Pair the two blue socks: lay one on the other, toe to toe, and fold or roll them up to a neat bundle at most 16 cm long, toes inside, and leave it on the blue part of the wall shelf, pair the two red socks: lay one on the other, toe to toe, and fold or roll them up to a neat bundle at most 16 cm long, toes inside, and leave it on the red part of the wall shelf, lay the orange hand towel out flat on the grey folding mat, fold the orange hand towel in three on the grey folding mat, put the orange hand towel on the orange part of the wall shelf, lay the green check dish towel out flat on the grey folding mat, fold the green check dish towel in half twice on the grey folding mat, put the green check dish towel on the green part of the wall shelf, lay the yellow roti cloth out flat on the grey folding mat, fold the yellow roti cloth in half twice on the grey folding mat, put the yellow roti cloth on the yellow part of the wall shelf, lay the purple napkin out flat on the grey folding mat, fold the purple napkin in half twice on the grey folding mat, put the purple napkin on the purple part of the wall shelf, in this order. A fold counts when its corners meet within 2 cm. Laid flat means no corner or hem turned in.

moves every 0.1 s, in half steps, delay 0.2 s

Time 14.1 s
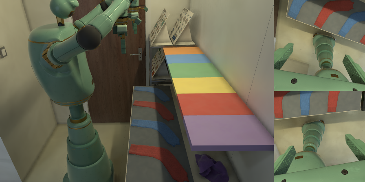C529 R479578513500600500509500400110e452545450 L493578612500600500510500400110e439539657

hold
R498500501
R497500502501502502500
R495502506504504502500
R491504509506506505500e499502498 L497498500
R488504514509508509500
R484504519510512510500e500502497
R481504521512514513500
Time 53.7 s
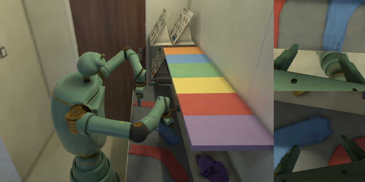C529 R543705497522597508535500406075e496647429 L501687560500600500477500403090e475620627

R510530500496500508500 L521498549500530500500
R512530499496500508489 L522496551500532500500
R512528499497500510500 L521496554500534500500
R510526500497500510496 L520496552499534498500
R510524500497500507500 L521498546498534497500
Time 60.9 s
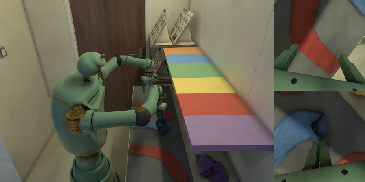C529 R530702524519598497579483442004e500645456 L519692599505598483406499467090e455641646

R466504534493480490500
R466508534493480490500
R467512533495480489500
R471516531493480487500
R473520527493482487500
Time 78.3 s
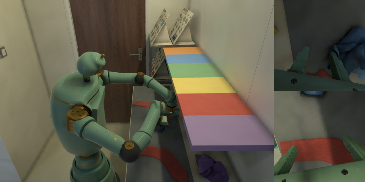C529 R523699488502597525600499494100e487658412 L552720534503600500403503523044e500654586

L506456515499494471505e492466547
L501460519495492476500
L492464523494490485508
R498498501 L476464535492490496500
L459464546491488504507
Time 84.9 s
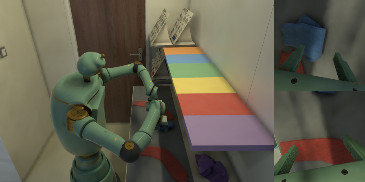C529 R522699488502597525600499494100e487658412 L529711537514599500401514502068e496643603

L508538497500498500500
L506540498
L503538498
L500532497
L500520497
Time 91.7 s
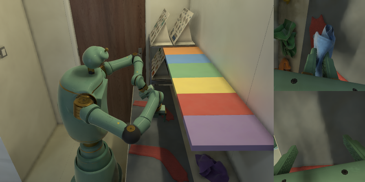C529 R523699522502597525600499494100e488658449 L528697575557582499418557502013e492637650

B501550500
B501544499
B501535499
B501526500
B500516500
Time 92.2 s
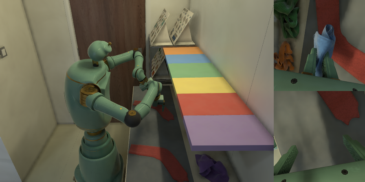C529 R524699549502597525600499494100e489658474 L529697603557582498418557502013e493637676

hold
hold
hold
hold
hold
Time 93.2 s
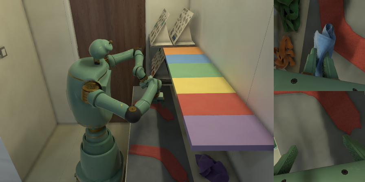C529 R525699554502597525600499494100e489658478 L529697608557582498418557502013e493637680

L485448513
L481436514
L478434511
L478432511
L479430512500498500500
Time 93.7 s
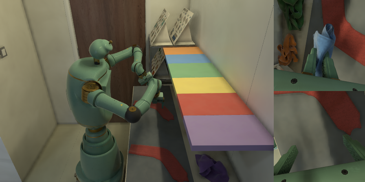C529 R524699554502597525600499494100e489658478 L525686611557582498418557502013e489628683

L483426514
L488422514
L495418511500500497500
L503412508501498494500
L505406511500498493500
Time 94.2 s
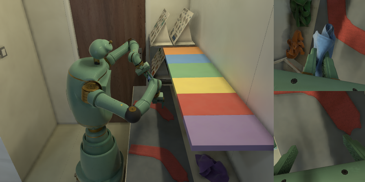C529 R525699554502597525600499494100e489658478 L521663614557582498418557501013e481616687

L505402514500500493500
L507400513501500492500
L508400511500500490500
L505406511500500490500
L504412512500500490500
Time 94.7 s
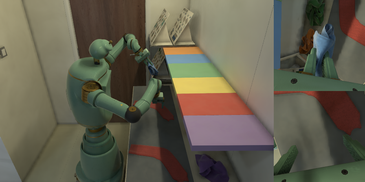C529 R525699554502597525600499494100e489658478 L523639617562579499421562501013e473606688

L507418510499500491500
L515424507499498491500
L537432503500498490500
L561438503502500489500
L580446502501500487500
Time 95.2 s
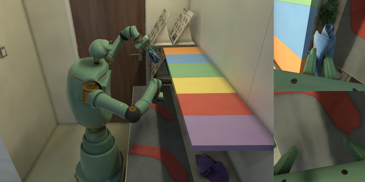C529 R524699554502597525600499494100e489658478 L526616620567574498426567500013e470600685

L591456503499500488500
L594468501499500488500
L593482500499500488500
L584494501
L577500501500500493500
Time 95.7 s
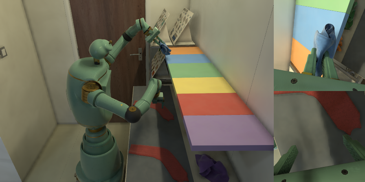C529 R525699554502597525600499494100e489658478 L552604620573568498432573501013e480602676

L573506502
L570510501501500494500
L567514501
L566518499500500493500
L566526499
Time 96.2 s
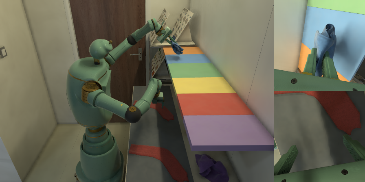C529 R525699554502597525600499494100e489658478 L572606621575567499433575501013e488607666

L560528498
L536518499
L512504499
hold
hold
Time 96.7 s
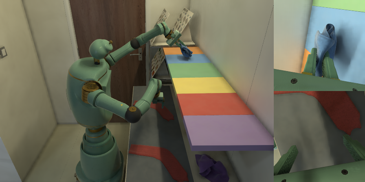C529 R525699554502597525600499494100e489658478 L584611621576565498435576501013e493612660

hold
hold
hold
hold
hold
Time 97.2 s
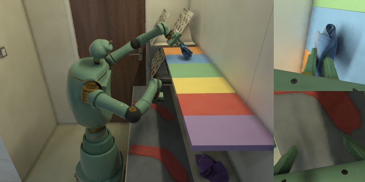C529 R525699554502597525600499494100e489658478 L584611621576565498435576501013e493612660

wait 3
L497514500500500500500
L497530500500500503500
L496536501499500506500
L493538500499500506500
L492538499501500504500
L492536499501500504500
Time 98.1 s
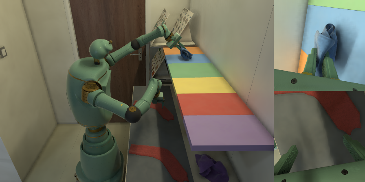C529 R525699554502597525600499494100e489658478 L584618620574567498433574501013e494615663

L490534500499500506500
L489532498499500506500
L492520499
L497508500
hold
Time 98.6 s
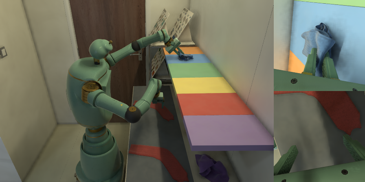C529 R525699554502597525600499494100e489658478 L581627620571571498429571501013e494618666

hold
hold
L506492501501500502529
L508486501501500502540
L496484501500500500540
L476486500500500500514e489484513
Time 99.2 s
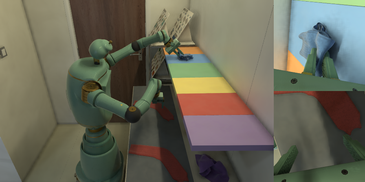C529 R525699554502597525600499494100e489658478 L582626620570571498429571501046e494618665

L467490502
L464490501
L464490501
L462490502
L462488502
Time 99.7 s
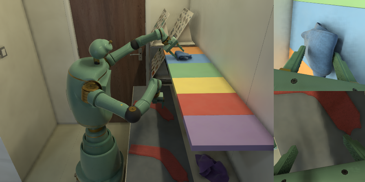C529 R525699554502597525600499494100e489658478 L574623620571571499429571501060e491615670

L464486504
L467484502
L470480502
L471478501
L473478500
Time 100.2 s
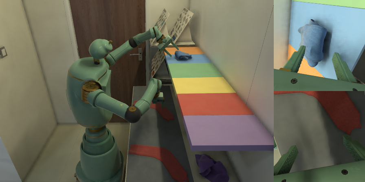C529 R525699554502597525600499494100e489658478 L565619621571571498429571501060e487612675

L477478499
L482482498
L489488498
hold
hold
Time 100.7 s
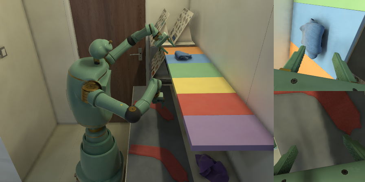C529 R525699554502597525600499494100e489658478 L559614621571571498429571501060e485608675

hold
R503502500500506500494 L487494502495492506500
R507504503497514500487 L474488504490486510500
R508504504497516500500 L467484502488484511500
R508504504497518500492 L465484503487482512500
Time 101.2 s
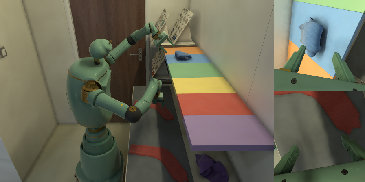C529 R525700555504597524599499489087e489658479 L557613621568573499427568494060e483606675

R510506503497518500500 L467486502486480515500
R510506503498518501492 L464488501484478516500
R510506503500520500500 L464490501484478516500
R511508505499522498491 L464490501484478516500
R511508505497522500500 L464494501483476517500
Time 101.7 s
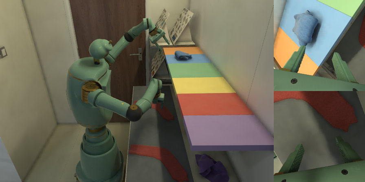C529 R528702556508597521595499469062e490657481 L546609622556583500421553468060e479599673

R510506503497522500496 L466498500483476517500
R510506503497520500500 L467500499484474516500
R511506502497520500500 L470500499486472515500
R511506502499520498500 L471500501489472515500
R510506503499518498494 L471502501491472514500
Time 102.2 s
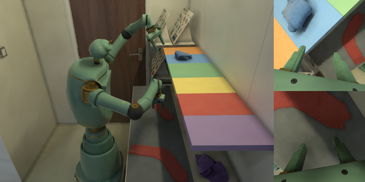C529 R531704557511598517588498452058e492656484 L538609622544590500425536444060e474593672

R508506504500516500500 L470504499491472514500
R508506504500516500500 L473504500491472514500
R507504503499516498500 L476506500491474511500e504504499
R507502503499514498500 L486504501493484507500e530530508
R504502502500508500500 Le528528505
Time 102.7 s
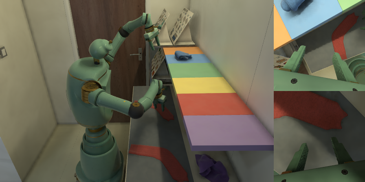C529 R534706557515598514578497438052e493656486 L530611622532595501440521423060e471590670

hold
L498498501
hold
hold
L500500500500498500500
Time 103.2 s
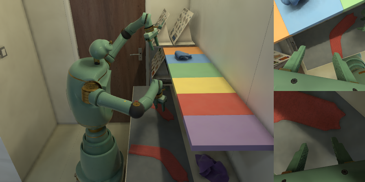C529 R535706558515598513576497435052e494656486 L530611622531595501441519421060e474594671

R498500501
R498500501
hold
hold
R505504504500508500500 L488514501498496501500
R512508506500514500500 L486516501
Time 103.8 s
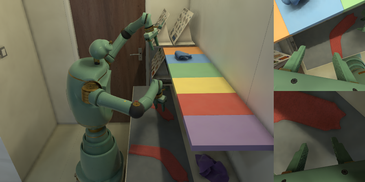C529 R535706558515598513576497435052e494656486 L530611622531595501442519421060e474594671

R509504506498510501500 L494506502498498501500
R503500500
L499498498
hold
hold
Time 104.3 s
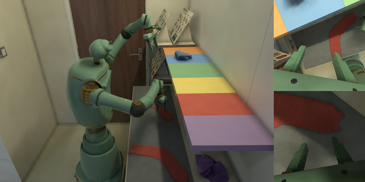C529 R536707559515598511571497430052e495656488 L529613622530595500444518419060e474594673

hold
hold
L496498501e493492500
hold
hold
L500500500
